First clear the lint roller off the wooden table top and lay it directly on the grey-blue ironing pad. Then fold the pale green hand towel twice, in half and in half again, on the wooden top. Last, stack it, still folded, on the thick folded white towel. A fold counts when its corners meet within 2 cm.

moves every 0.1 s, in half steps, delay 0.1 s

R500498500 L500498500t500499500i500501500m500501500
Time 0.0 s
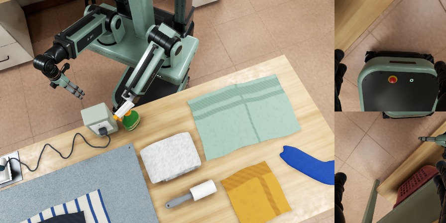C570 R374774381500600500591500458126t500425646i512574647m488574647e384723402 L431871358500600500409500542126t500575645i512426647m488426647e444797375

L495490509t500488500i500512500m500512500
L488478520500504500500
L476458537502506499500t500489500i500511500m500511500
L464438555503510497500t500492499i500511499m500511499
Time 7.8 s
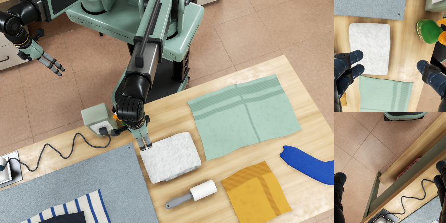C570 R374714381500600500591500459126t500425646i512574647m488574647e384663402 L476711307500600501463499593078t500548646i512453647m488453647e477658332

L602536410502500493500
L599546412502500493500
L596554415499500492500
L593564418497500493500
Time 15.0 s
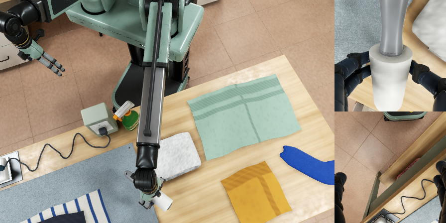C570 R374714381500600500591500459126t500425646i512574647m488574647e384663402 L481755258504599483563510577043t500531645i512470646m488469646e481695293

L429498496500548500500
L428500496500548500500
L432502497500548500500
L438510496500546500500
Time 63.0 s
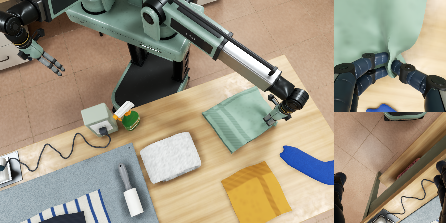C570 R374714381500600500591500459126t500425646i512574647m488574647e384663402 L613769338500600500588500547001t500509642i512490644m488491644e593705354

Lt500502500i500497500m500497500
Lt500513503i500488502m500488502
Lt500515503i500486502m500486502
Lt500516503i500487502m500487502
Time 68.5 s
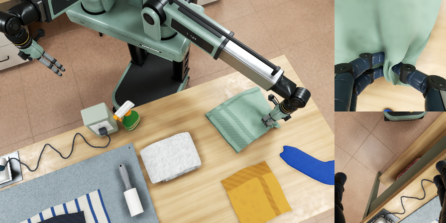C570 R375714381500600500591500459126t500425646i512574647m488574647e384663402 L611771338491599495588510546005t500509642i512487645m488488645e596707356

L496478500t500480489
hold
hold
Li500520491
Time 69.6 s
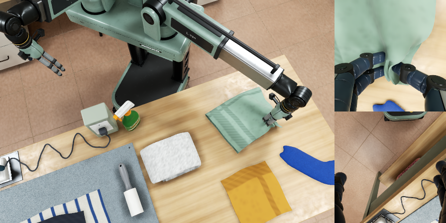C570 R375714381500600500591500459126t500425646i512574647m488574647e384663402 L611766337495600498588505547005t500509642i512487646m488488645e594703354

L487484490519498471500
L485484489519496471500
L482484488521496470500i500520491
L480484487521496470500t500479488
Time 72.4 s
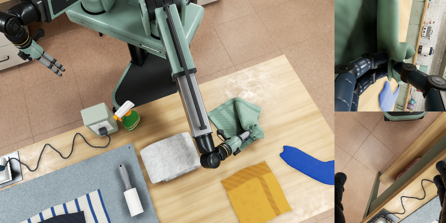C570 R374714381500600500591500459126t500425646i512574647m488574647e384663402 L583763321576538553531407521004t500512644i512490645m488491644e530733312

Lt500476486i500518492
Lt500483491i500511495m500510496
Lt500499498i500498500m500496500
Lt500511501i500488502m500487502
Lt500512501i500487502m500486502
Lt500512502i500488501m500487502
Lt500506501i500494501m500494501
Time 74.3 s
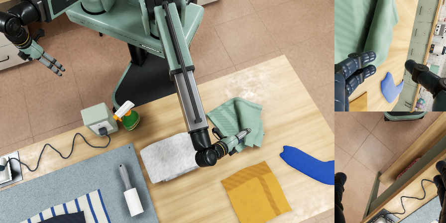C570 R374714381500600500591500459126t500425646i512574647m488574647e384663402 L574752317571553546546416528042t500530645i512471647m488471647e525715313

L500454522476510537500
L504458526477510539500
L511468534479510539500
L523480542479510540500
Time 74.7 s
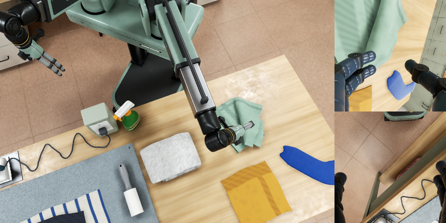C570 R374714381500600500591500458126t500425646i512574647m488574647e384663402 L574745321559574533565433535042t500530645i512471647m488471647e530699324

L535496555481512540500
L546510563481514540500
L554520571483514539500
L557524574484514541500
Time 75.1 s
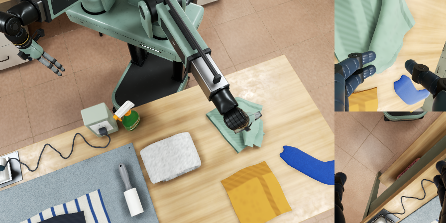C570 R374714381500600500591500459126t500425646i512574647m488574647e384663402 L579744329541589520581454537042t500530645i512471647m488471647e542690339

L560526575484514541500
L560526575484514541500
L556526572485514538500
L550524566485512534500
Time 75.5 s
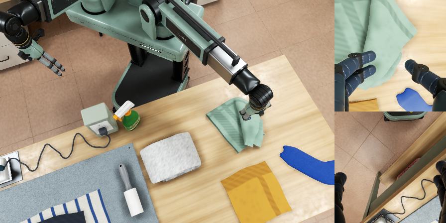C570 R374714381500600500591500459126t500425646i512574647m488574647e384663402 L589749341519598509592479533042t500530645i512471647m488471647e561690355

L540520553489510528500
L528514538493508520500
L517506521495504510500
hold
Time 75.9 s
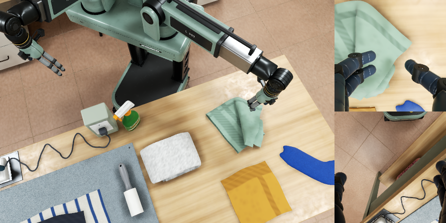C570 R374714381500600500591500459126t500425646i512574647m488574647e384663402 L596753351501600501596498527042t500530645i512471647m488471647e575692366

hold
L498498501500500500500
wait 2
L500514504501502502500t500499500i500501500m500501500
L503532512500502504500
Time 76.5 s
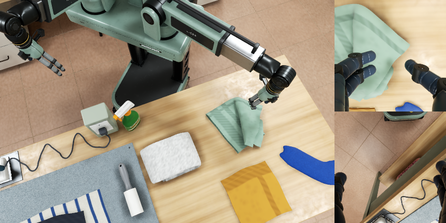C570 R374714381500600500591500459126t500425646i512574647m488574647e384663402 L597753352499600500596501527042t500530645i512471647m488471647e577692368

L505552517500502506500
L508564520500502506500
L506566515500502504500
L502562510
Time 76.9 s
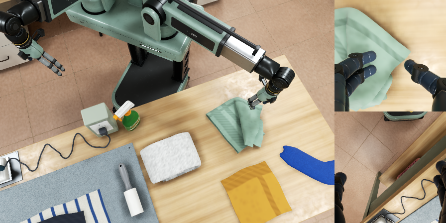C570 R374714381500600500591500459126t500425646i512574647m488574647e384663402 L598761355496600500597504526040t500529645i512472647m488472647e580699370

L499554503
L498544501
L498530501
L498514501
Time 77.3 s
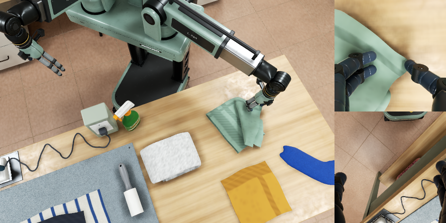C570 R374714381500600500591500459126t500425646i512574647m488574647e384663402 L598771356495600500597505525040t500529645i512472647m488472647e581707371

hold
hold
hold
L500502500500500500500
L500504500500500504500
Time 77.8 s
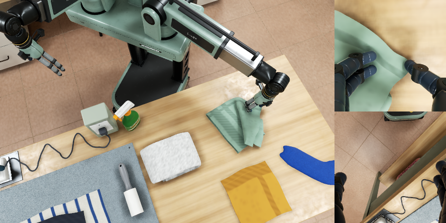C570 R374714381500600500591500459126t500425646i512574647m488574647e384663402 L598773356495600499597505525040t500529645i512472647m488472646e581708371

L500506500498500505500
hold
L500504500499500503500t500498500i500502500m500501500
L498506501t500490498i500508499m500507499
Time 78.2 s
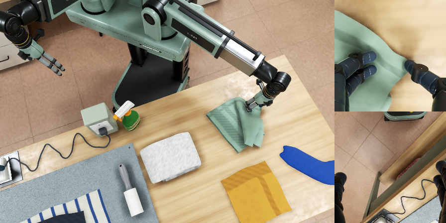C570 R374714381500600500591500459126t500425646i512574647m488574647e384663402 L598773356493600498597508525040t500529645i512472647m488472646e582709371

L498506501501500504500t500481494i500515496m500514496
Lt500472489i500522493m500522493
L499504498500500504500t500475489i500521493m500522493
L500504500t500483493i500516495m500517495
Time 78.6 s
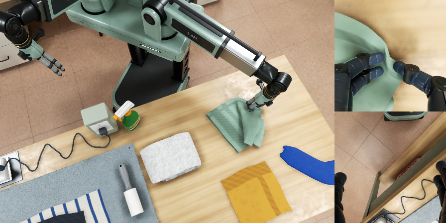C570 R374714381500600500591500459126t500425646i512574647m488574647e384663402 L598774356491600498596509525004t500508639i512487643m488487642e583709371

L500504500498500505500i500513496m500512497
L500504500498500505500t500491497i500512497m500510498
L500506500498500507500t500489496i500513496m500511497
L502506499498500507500
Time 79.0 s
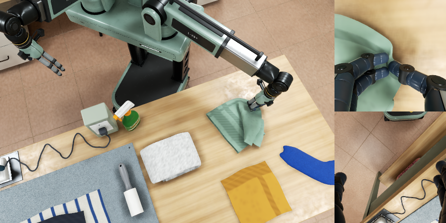C570 R374714381500600500591500459126t500425646i512574647m488574647e384663402 L598774356488599497596513525000t500506639i512490643m488492643e585710372

Lt500485493i500515494m500513495
L500508500t500484492i500516493m500514494
L500508500501502502500i500517493m500515494
Lt500484491
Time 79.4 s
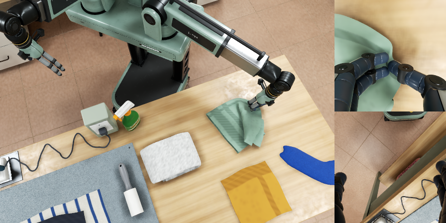C570 R374714381500600500591500459126t500425646i512574647m488574647e384663402 L598774356485599496596516525000t500505640i512490644m488492643e586710372

Li500518493
Lt500483490i500518492m500516493
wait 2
L500500500t500484492i500517493m500514494
L499492498501500497500t500494497i500508496m500506497
L497482499502498488500t500514503i500489501m500487502
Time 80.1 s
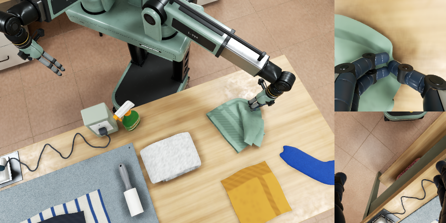C570 R374714381500600500591500459126t500425646i512574647m488574647e384663402 L598774356484599496596516524000t500505641i512491644m488492644e587710372

L497472499503498481500t500514504i500490502m500489502
L497468499503498481500t500529504i500476502m500475502
L497472499t500523503i500479502m500479502
L497482499t500516501i500485501m500485501
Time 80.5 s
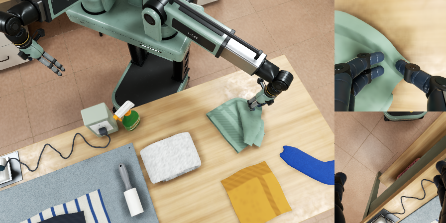C570 R374714381500600500591500459126t500425646i512574647m488574647e384663402 L598770356492600498596508525022t500520645i512481646m488481646e582706372

Lt500506500
Li500498500
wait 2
L494504496501502502500t500499500i500501500m500501500
L489510494
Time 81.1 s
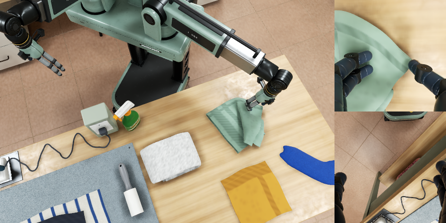C570 R374714381500600500591500459126t500425646i512574647m488574647e384663402 L598768356494600498596507526052t500535646i512466647m488466647e581705371

L489516494
L492518497
L497518499
L498516501
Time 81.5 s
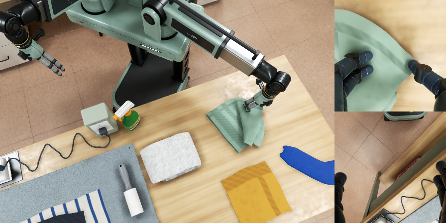C570 R374714381500600500591500459126t500425646i512574647m488574647e384663402 L597771355493600499597507525050t500535646i512467647m488467647e581707370

L498512501
Lm500499500
hold
hold
Li500501499
